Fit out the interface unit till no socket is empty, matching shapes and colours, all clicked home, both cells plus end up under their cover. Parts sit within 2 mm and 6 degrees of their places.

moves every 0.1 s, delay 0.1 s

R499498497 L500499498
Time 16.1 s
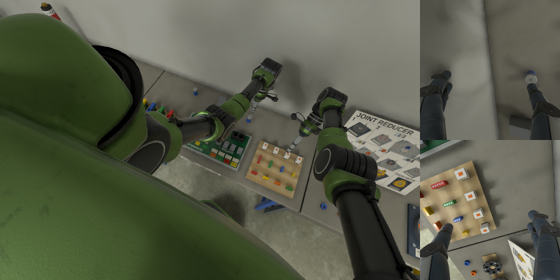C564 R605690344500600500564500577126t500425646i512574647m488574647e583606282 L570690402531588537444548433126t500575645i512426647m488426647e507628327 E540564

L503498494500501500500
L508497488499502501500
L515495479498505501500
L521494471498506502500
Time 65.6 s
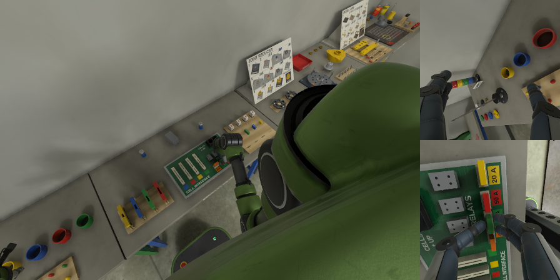C557 R519715360507599490557487419017t500483645i512516647m488517646e540654266 L334667244425562522560578482126t500575645i512426647m488426647e440654212 E463557

R468470481500491501500t500498501
R452478472500484501500
R442485468500480502500
R437491465500476502500
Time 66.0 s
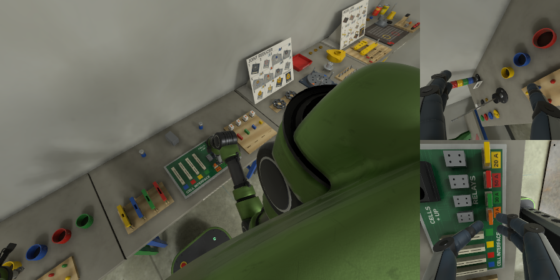C557 R508706354508599491566488425022t500480646i512519647m488519647e542654264 L334667244425562522560578482126t500575645i512426647m488426647e440654212 E463557

R435493465499473503500
R435493464499470503500
R436493464499468504500
R436493463499466504500
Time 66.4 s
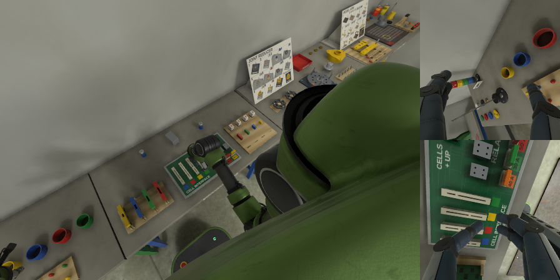C557 R488704343509599493585489448022t500480646i512519647m488519647e545654265 L334667244425562522560578482126t500575645i512426647m488426647e440654212 E463557

R436493463498465504500
R435493464498464503500
R435493464497464503500
R435493464497465503500
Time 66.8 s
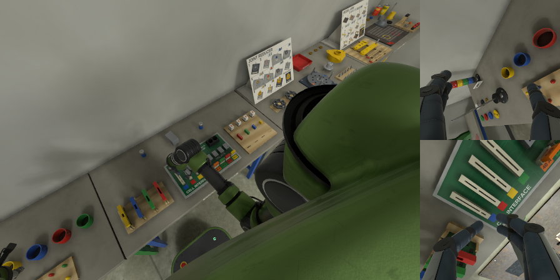C557 R467702332508600495598491484022t500480646i512519647m488519647e543654271 L334667244425562522560578482126t500575645i512426647m488426647e440654212 E463557

R436493464497465503500
R436494464497466503500
R435495464497467503500
R435496464497469502500
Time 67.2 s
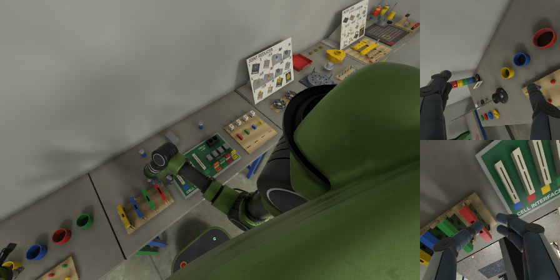C557 R446700321508600496597493523022t500480646i512519647m488519647e533654279 L334667244425562522560578482126t500575645i512426647m488426647e441654212 E463557

R435497465497472502500
R439501467497476502500
R445505470498481502500
R456507475498486501500
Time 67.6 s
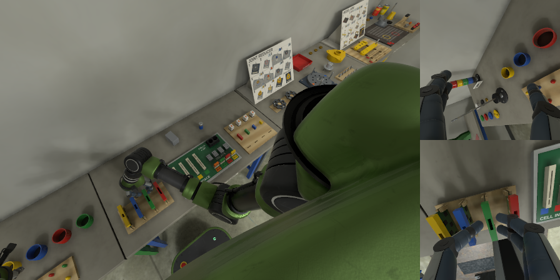C557 R426700310508600495586495551022t500480646i512519647m488519647e517651286 L334667244425562522560578482126t500575645i512426647m488426647e441654212 E463557

R466508480499490501500
R480505487499494501500
hold
R498500498
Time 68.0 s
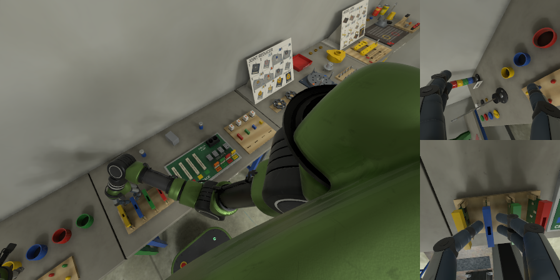C557 R415702304508600495580496560022t500480646i512519647m488519647e506647287 L334668244425562522560578482126t500575645i512426647m488426647e441654212 E463557

hold
hold
hold
R501503500t500497500i500503500m500503500
R501508500
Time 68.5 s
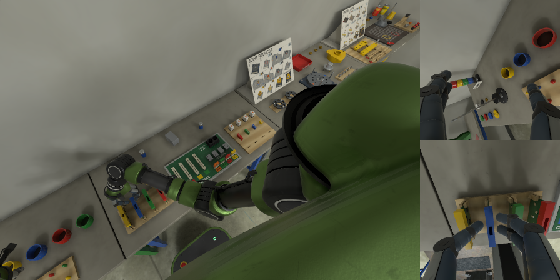C557 R414702304508600495579497561022t500480646i512519647m488519647e505647287 L334667244425562522560578482126t500575645i512426647m488426647e441654212 E463557

R501515500
R502519500
R502518500
R501513500
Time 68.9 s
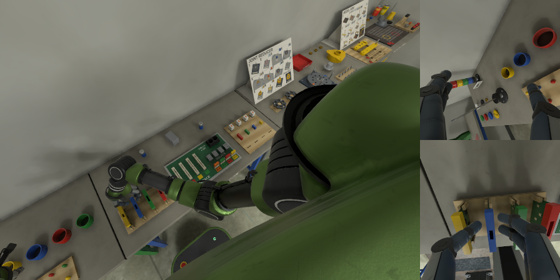C557 R414706304508600495579497561028t500477646i512521647m488522647e505647288 L334667244425562522560578482126t500575645i512426647m488426647e441654212 E463557

hold
hold
hold
hold
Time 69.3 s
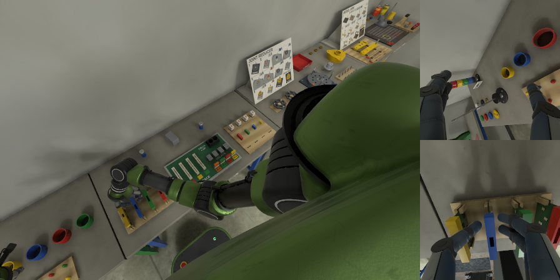C557 R414710304508600495579497561028t500477646i512522647m488522647e505647288 L334667244425562522560578482126t500575645i512426647m488426647e441654212 E463557

R502499499t500506500i500494500m500495500
R503499498
Rt500506500i500494500m500495500
Rt500506500i500494500m500495500
Rt500506500i500494500m500495500
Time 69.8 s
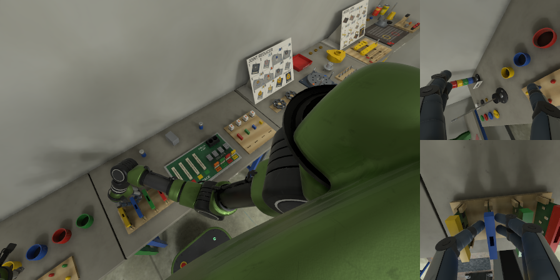C557 R414709303508600495579497561016t500483646i512516647m488517647e505647287 L334667244425562522560578482126t500575645i512426647m488426647e441654212 E463557

Rt500501500i500499500m500495500
Rt500505498i500496498m500497499
Rt500512495i500490496m500493497
Rt500518491i500486494m500488494
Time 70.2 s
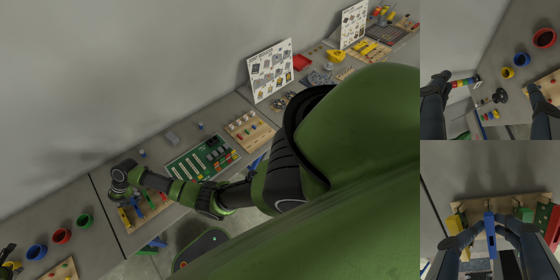C557 R414709303508600495579497561013t500485646i512514647m488514647e505647287 L334667244425562522560578482126t500575645i512426647m488426647e441654212 E463557

R501497500t500519491i500485494m500487494
R501488500i500484493m500486494
R501476500
R501461500
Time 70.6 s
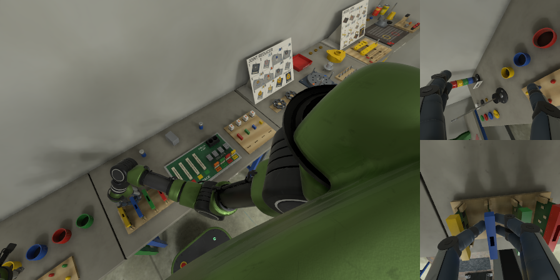C557 R414708303508600495579497561011t500487645i512514647m488514646e505647287 L334667244425562522560578482126t500575645i512426647m488426647e441654212 E463557

R504450502
R514446511
R525449523
R538463536500500499500
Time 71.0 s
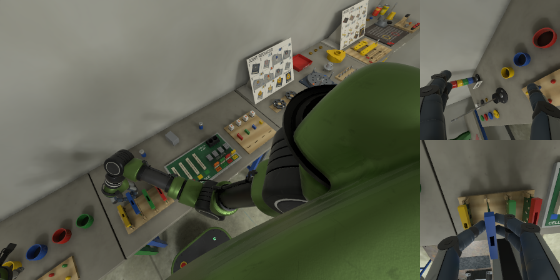C557 R416693305507600495579497561011t500487645i512514647m488514646e506647288 L334668244425562522560578482126t500575645i512426647m488426647e441654212 E463557

R545477544
R550490549500500498500
R551498551
R551506551500500498500
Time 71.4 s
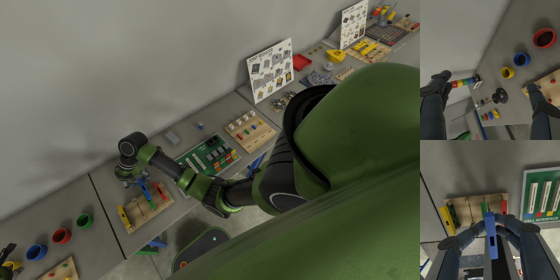C557 R430685319508600495579497561011t500487645i512514647m488514646e512649290 L334667244425562522560578482126t500575645i512426647m488426647e441654212 E463557

R550514549500499498500
R549521547500499498500
R546526545500500498500
R540528539
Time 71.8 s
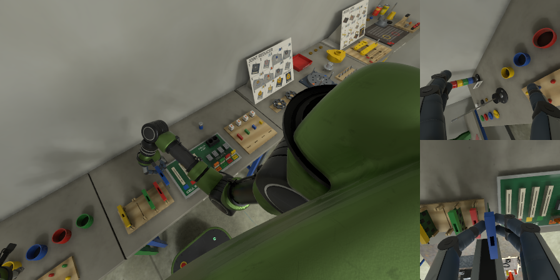C557 R445690335509599495579496561011t500487645i512514647m488514646e518650293 L334667244425562522560578482126t500575645i512426647m488426647e441654212 E463557

R533529532
R522527521
R512523511
R505515504
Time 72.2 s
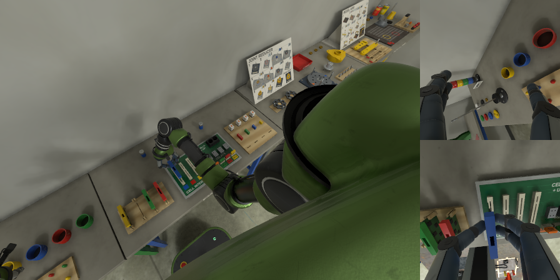C557 R455699344510599494579495561011t500487645i512514647m488514646e521651294 L334667244425562522560578482126t500575645i512426647m488426647e441654212 E463557

hold
hold
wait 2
R501504499
R501507499
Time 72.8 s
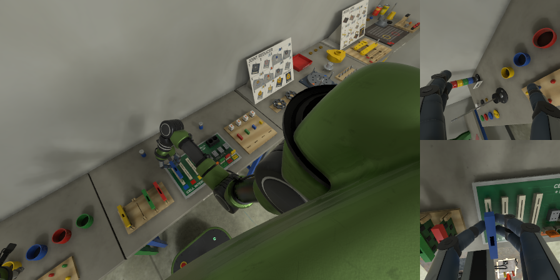C557 R456702345511599495579495561011t500487645i512514647m488514646e522651294 L334667244425562522560578482126t500575645i512426647m488426647e441654212 E463557

R501507499
hold
hold
hold
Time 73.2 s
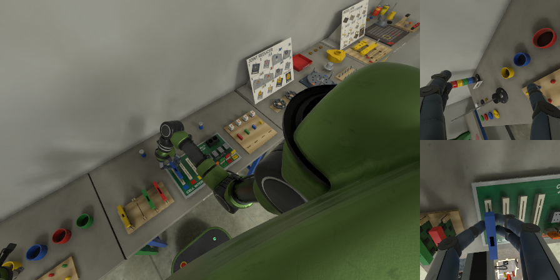C557 R456704345511599495579495561011t500487645i512514647m488514646e522651294 L334667244425562522560578482126t500575645i512426647m488426647e441654212 E463557

hold
R502505499t500524488i500478490m500480491
R503509498t500526486i500476489m500478490
R504513496t500527485i500476488m500478489
R506516494
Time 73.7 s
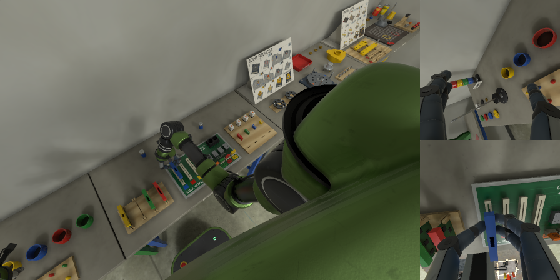C557 R455705346510599495579495561010t500487645i512514647m488514646e522651294 L334667244425562522560578482126t500575645i512426647m488426647e441654212 E463557

Rt500526486
Rt500527485i500476489m500478491
R504505497
R502499499
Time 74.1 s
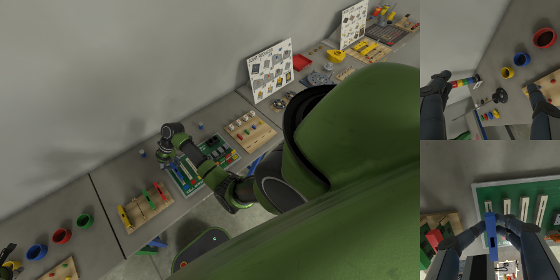C557 R456706345510599496579495561010t500488644i512514646m488514646e522651294 L334668244425562522560578482126t500575645i512426647m488426647e441654212 E463557

R501498501
hold
hold
hold
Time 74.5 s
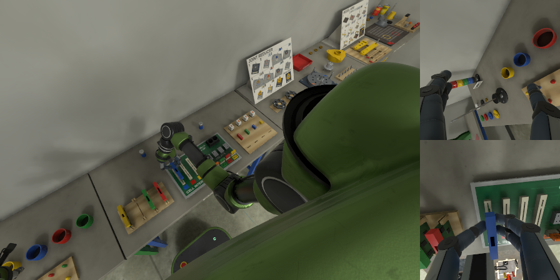C557 R456706345511599495579495561010t500488644i512514647m488515646e522651294 L334667244425562522560578482126t500575645i512426647m488426647e441654212 E463557

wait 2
Rt500514494i500487496m500488496
Rt500500499i500499500m500499500
Rt500499500i500501500m500501500
Rt500498500i500503500m500503500
Rt500498500i500504500m500504500
R501498499t500494500i500507500m500506500
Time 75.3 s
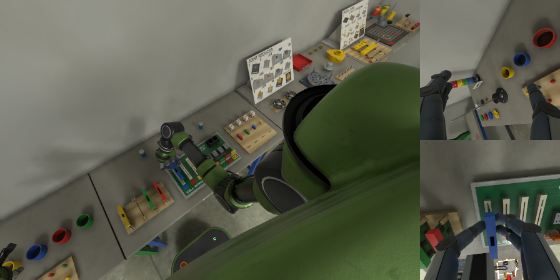C557 R456706345511599495579495561015t500485645i512516647m488517647e522651294 L334667244425562522560578482126t500575645i512426647m488426647e441654212 E463557

R501489499t500493500i500505499
R500479497t500495501m500503500
R495473487t500497501
R490474473
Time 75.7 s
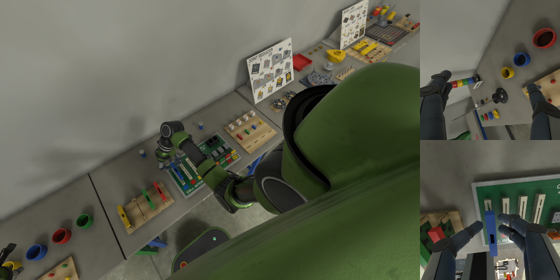C557 R456703345510599495579495561027t500478645i512522646m488522647e522651294 L334667244425562522560578482126t500575645i512426647m488426647e441654212 E463557

R483483458500499501500
R479494449
R477504444500500502500
R477510444500500502500
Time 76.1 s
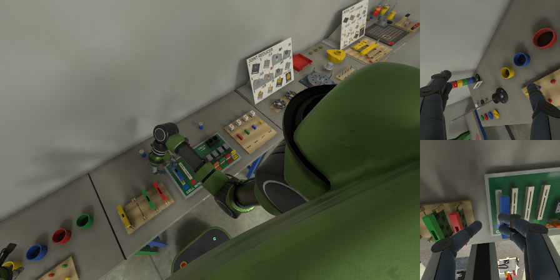C557 R451697334510599495579495561028t500477646i512522646m488522647e523652290 L334667244425562522560578482126t500575645i512426647m488426647e441654212 E463557

R481517451
R485521461500500502500
R491526475
R496526487
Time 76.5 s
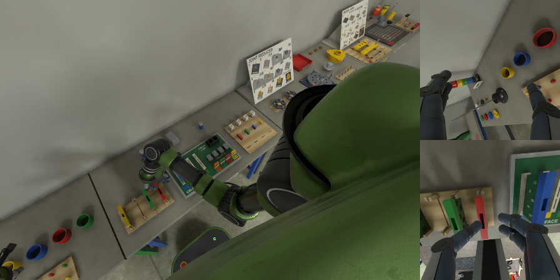C557 R444701319509600496579496561028t500477646i512522646m488522647e525653285 L334667244425562522560578482126t500575645i512426647m488426647e441654212 E463557

R500520495
R501513499
hold
hold
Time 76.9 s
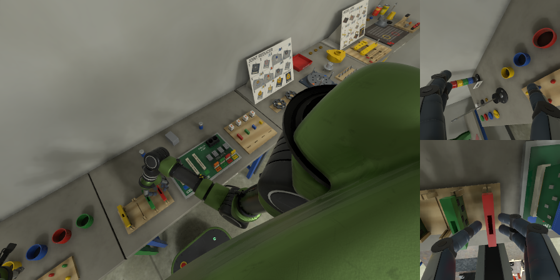C557 R442709315508600496579496561028t500477646i512522646m488522647e526653283 L334667244425562522560578482126t500575645i512426647m488426647e441654212 E463557

hold
hold
R502500499t500505500i500496500m500494500
R502501499
Rt500505500i500496501m500494500
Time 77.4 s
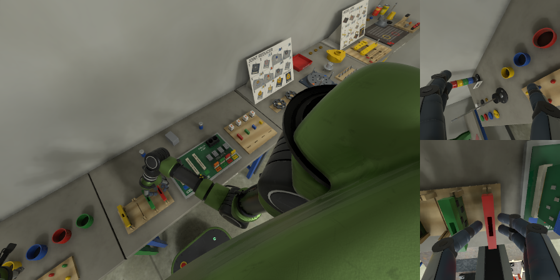C557 R443709315508600496579497561024t500480646i512521646m488520647e526653283 L334667244425562522560578482126t500575645i512426647m488426647e441654212 E463557

Rt500505500i500496501m500494500
Rt500505500i500495500m500494500
Rt500505500i500494500m500494500
Rt500500499i500494499m500499499
